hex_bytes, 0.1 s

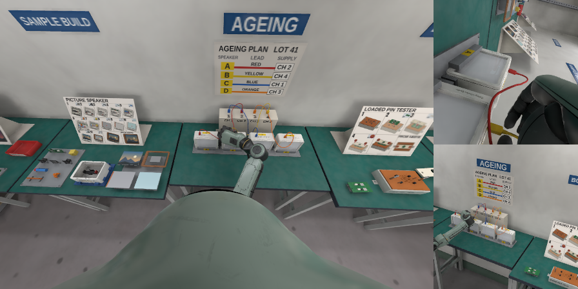R 66 651 560, -2 37 93, -100 -10 2, 4, tips 22 40 129, 24 73 131, 8 52 90, -13 48 80. Base. Camera 1575, 0 81 58, 100 0 0

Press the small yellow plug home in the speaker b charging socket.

7F08027F2800800800FF18008008008047DA802800800800800800800800800800
